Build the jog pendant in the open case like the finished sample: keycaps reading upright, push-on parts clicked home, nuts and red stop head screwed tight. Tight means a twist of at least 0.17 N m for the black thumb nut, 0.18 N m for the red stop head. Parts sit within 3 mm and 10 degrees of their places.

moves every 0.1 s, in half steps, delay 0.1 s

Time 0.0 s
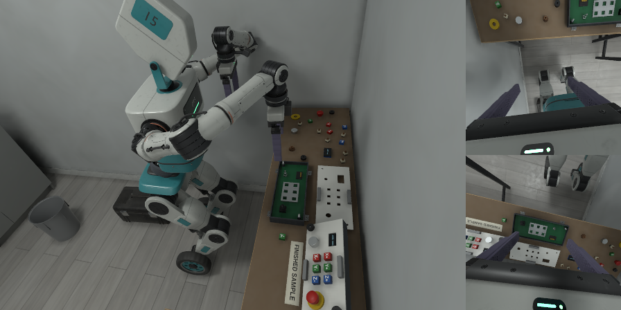C541 R514656433500600500515500599128e456601386 L475652511500600500485500401128e494619575

hold
B500500498
B500500492
B500500485
B500500477
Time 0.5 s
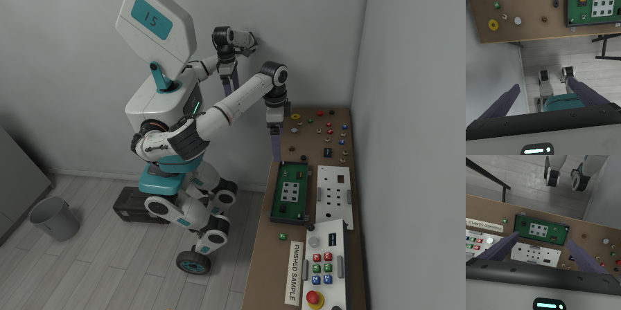C541 R513656432500600500517500599128e455601386 L476652510500600500483500401128e495619574

B500500469
R499500497 B500500462
B500500456
L501500498 B500500449
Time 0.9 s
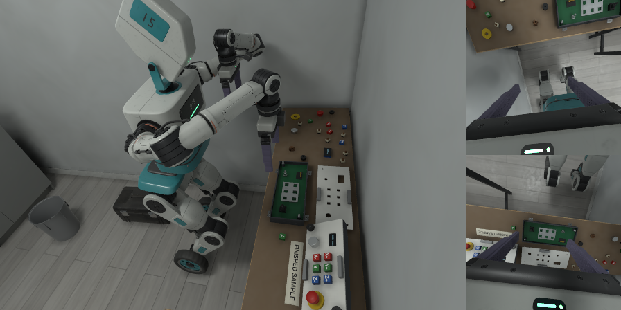C541 R506656421500600500527500596128e445601381 L477652502500600500473500404128e502619566

B500500443
B500500438
B500500433
R498500499 B500500429
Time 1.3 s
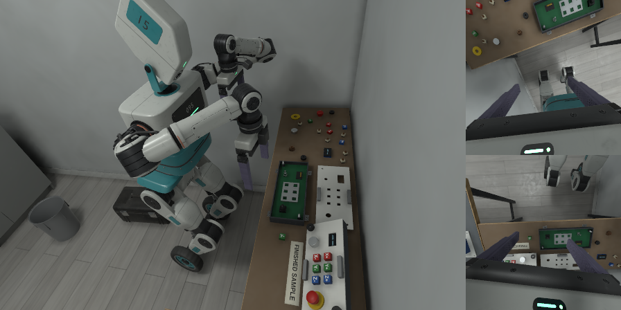C541 R491656403500600500544500590128e426601375 L478652489500600500456500410128e513619547

B500500425
B500500422
L498500499 B500500420
B500500418
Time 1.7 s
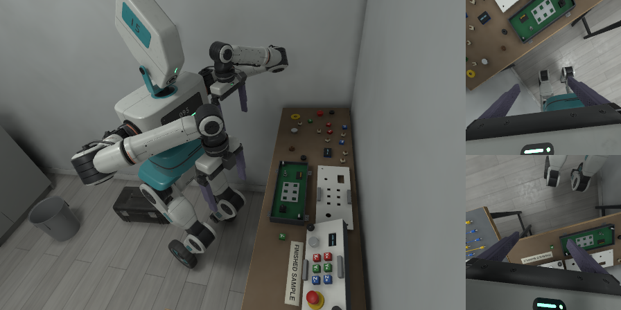C541 R468656384500600500563500577128e398601373 L475652471500600500437500423128e522619521

B500500417
B500500418
B500500419
B500500420
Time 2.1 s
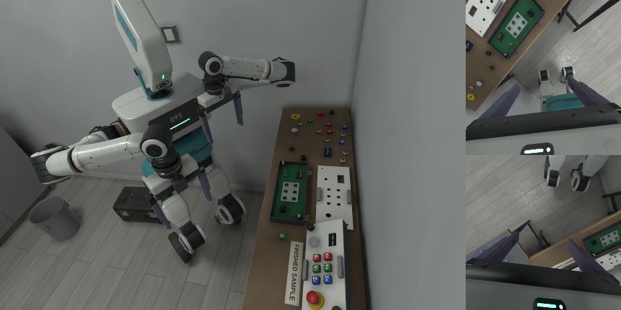C541 R439656371500600500581500559128e368601377 L467652453500600500419500441128e525619489

B500500421
B500500424
B500500428
B500500433
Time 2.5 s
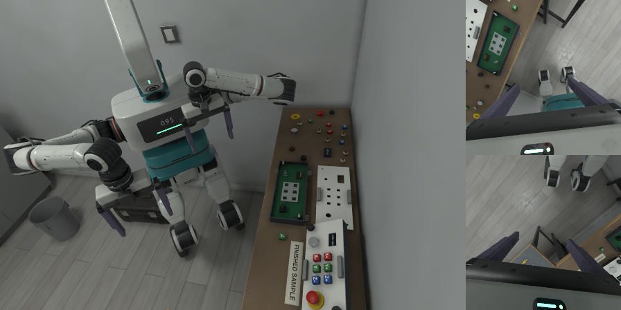C541 R409656366500600500592500538128e342601389 L455652439500600500408500462128e521619460

B500500437
B500500442
B500500448
L502500501 B500500455
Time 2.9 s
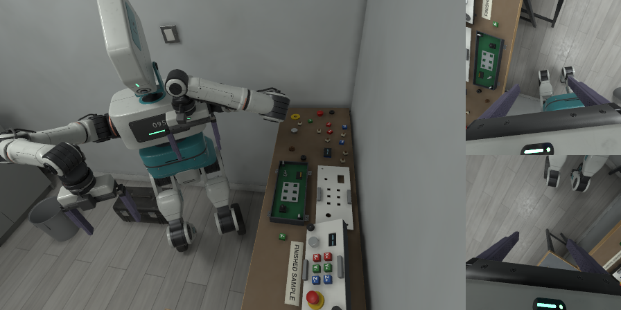C541 R385656367500600500598500520128e323601402 L444652430500600500402500480128e512619437

R503500499 B500500461
B500500468
B500500475
B500500483
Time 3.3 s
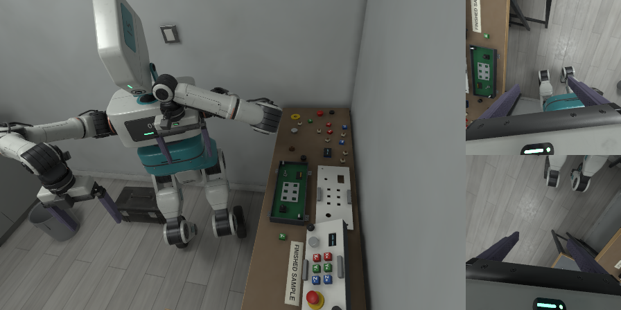C541 R371656369500600500600500509128e312601413 L437652425500600500400500491128e505619424

R502500501 L502500501 B500500491
B501500499
B503500508
B507500518
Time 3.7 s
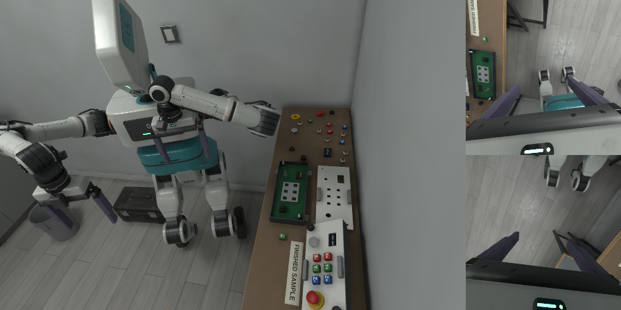C541 R369656370500600500600500507128e310601415 L436652425500600500400500493128e503619420

B511500529
R503500499 B514501538
R503500499 B518501546
R503500499 L502500501 B521501554
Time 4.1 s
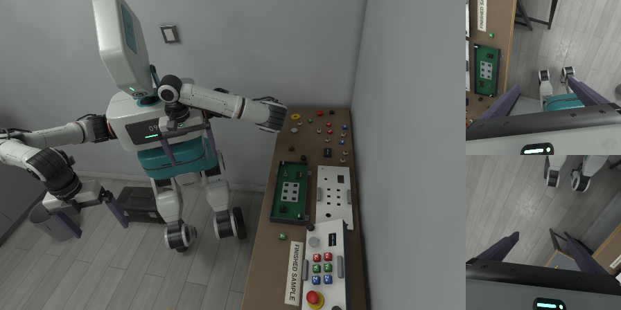C541 R382656362500600500599500517128e317601404 L443652423500600500401500483128e509619425

B523501562
B525501568
B528502572
R502500501 B529502575
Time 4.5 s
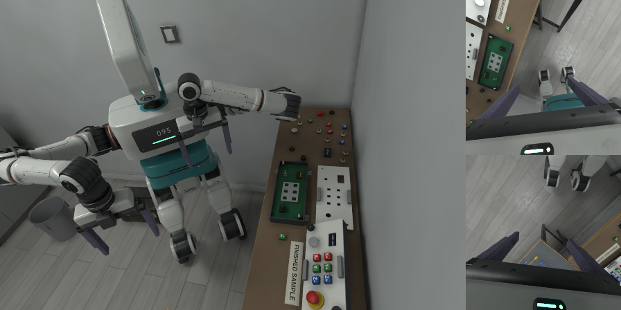C541 R409656350500600500593500536128e337601380 L458652422500600500407500464128e521619436

B530502578
B530502580
B530503579
B529502577
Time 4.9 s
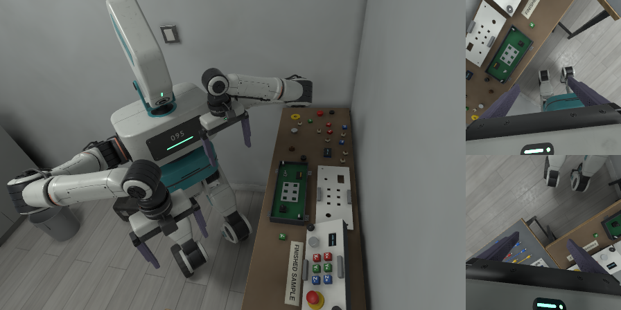C541 R446656343500600500582500557128e368601355 L475652425500600500418500443128e533619453

B528502575
B527502571
B525502566
B523501559
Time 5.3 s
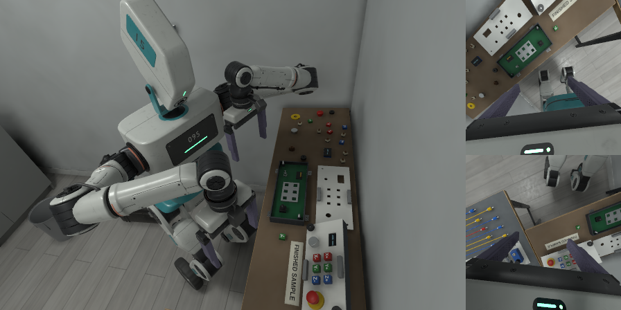C541 R480656345500600500567500574128e403601339 L491652431500600500433500426128e541619472

R498500499 B520501552
B516500543
B513500534
B510500525
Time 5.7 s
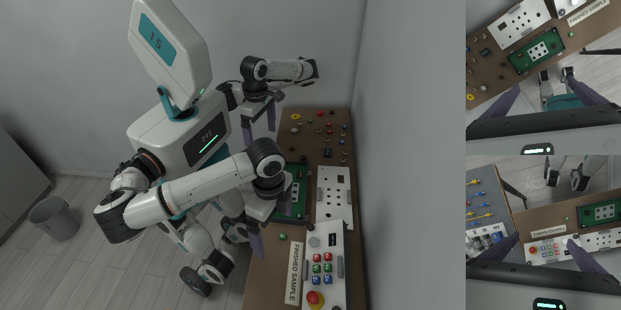C541 R503656350500600500556500583128e429601332 L500652437500600500444500417128e544619486

R498500499 B506500516
hold
R496498499 L498500499
hold
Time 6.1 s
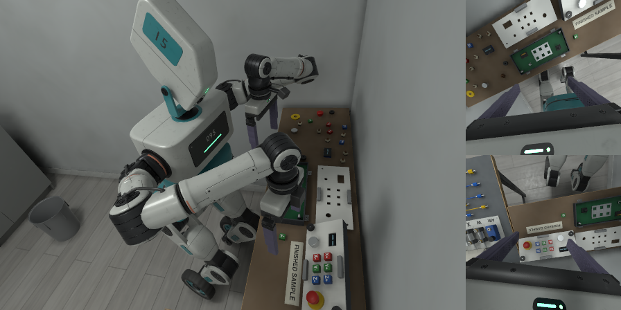C541 R508656352500600500552500585128e438601331 L503652439500600500448500415128e545619491

hold
hold
hold
R482522480 L516524513500488500460e502502539
R462548460 L537546532500474500460e499498585
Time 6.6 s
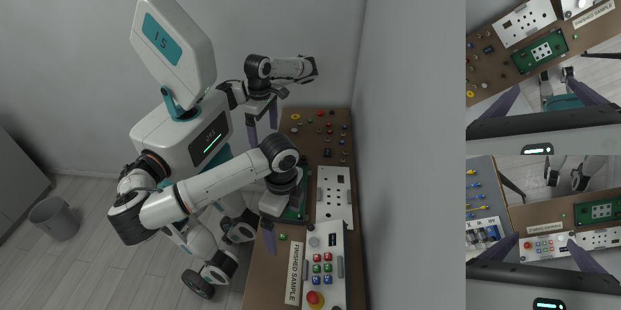C541 R508656352500600500552500585128e437601330 L503652438500600500448500415128e545619490

R451562449 L563552552500462500460e487494628
R450564451 L586546572500456500500e473500648
R466560465 L599540583500456500500e466524643
R484548485 L602536585501456498460e462538620
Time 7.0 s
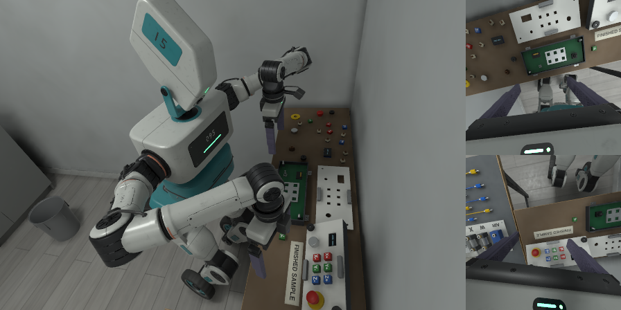C541 R499669342500600500552500585128e426608323 L516663449499600500472500404113e542619516

R495528496 L602536585501456498460
L602536585501458498460
R500500500 L602538587501458498475
L602542585501458498500
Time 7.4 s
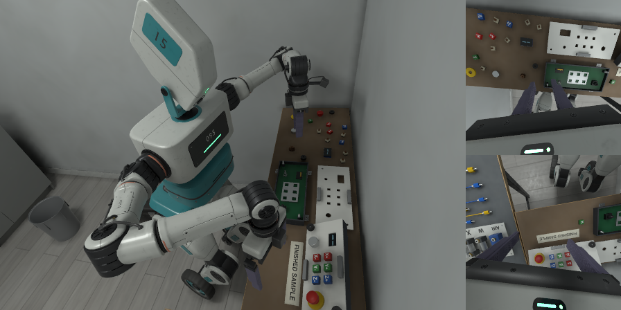C541 R496675340500600500552500585128e424611321 L538671468499600499504499400033e532628539

L599548581503458499500
L597556581503458497500
L591568574501460496500
L580580565501462498500
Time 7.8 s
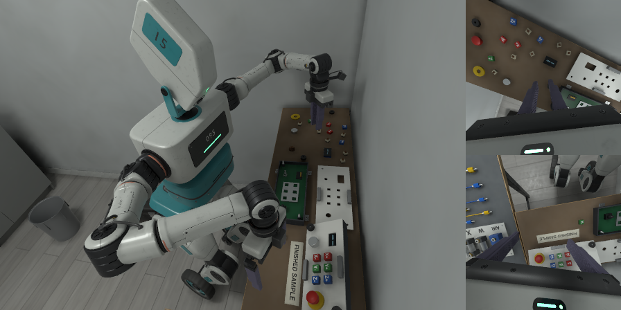C541 R497675340500600500552500585128e424611321 L559681486499600499535500407027e524634550

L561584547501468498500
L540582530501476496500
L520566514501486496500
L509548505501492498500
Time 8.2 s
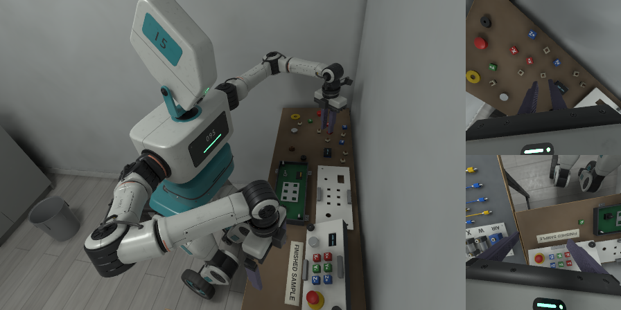C541 R497675340500600500552500585128e424611321 L572699498499600499557500418027e521637552

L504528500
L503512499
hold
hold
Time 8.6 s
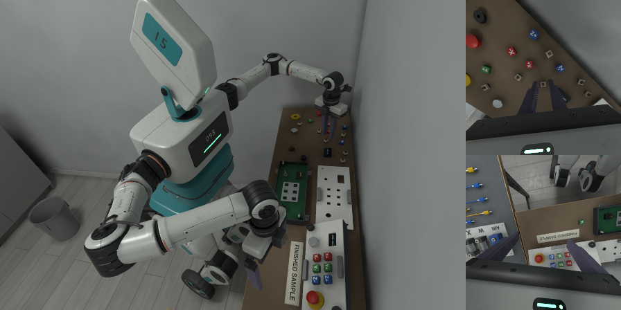C541 R497675340500600500552500585128e424611321 L573706498500600500560500420027e521638552

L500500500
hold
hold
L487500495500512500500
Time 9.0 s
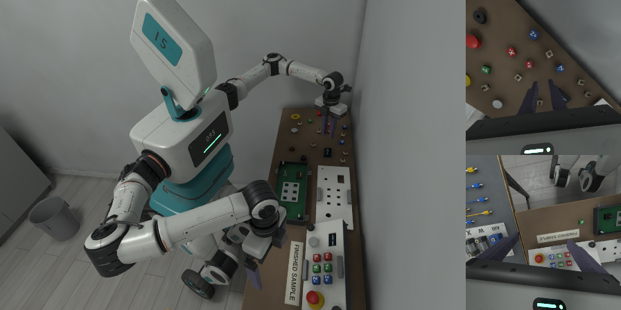C541 R497675340500600500552500585128e424611321 L573706498500600500560500420027e521638553

L478502491500520500500
L483514493500514500500
L495524496
L499526497
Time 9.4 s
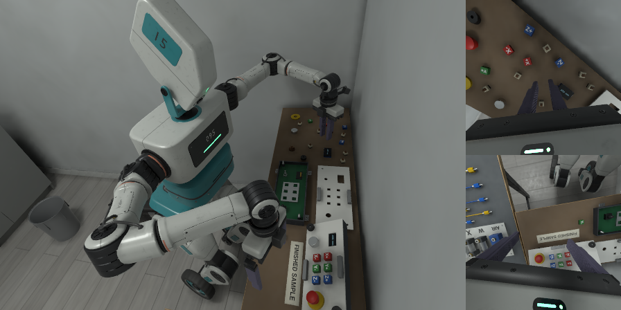C541 R496675340500600500552500585128e424611321 L570708497500600500552500415027e520639553

L500522500500500500480
L500514500
hold
hold
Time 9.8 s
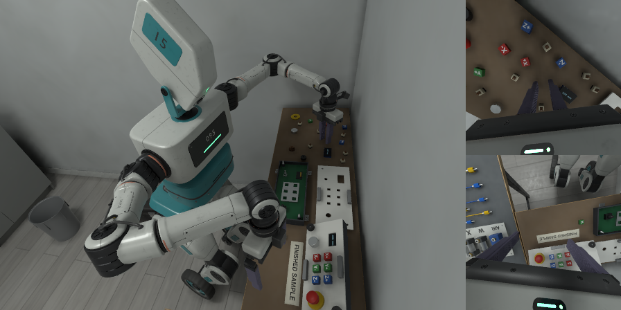C541 R497675340500600500552500585128e424611321 L570712497500600500552500414021e520639553

L500500500
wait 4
L500500500500500500523
hold
hold
hold
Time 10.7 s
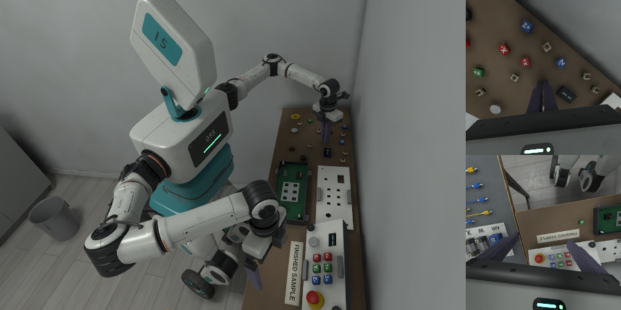C541 R497675340500600500552500585128e424611321 L570712497500600500552500414015e520639553

hold
hold
L500488500
L500468500
L498462499
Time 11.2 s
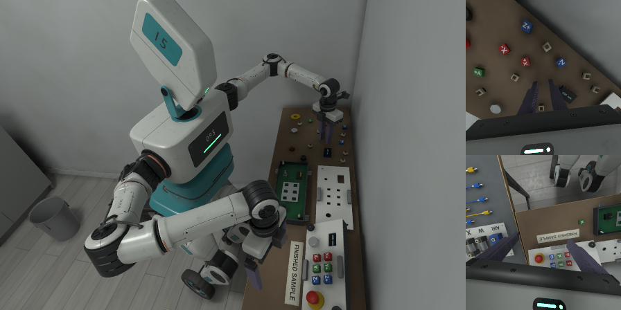C541 R497675340500600500552500585128e424611321 L570711497500600500552500414028e520639553

L498474499
hold
L502502501
hold
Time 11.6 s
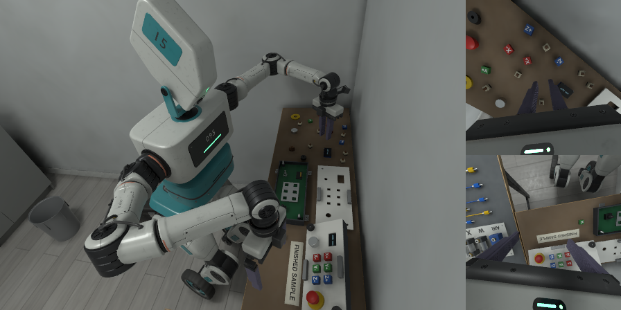C541 R497675340500600500552500585128e424611321 L570706497500600500552500414028e520638553

hold
L500502500
hold
hold
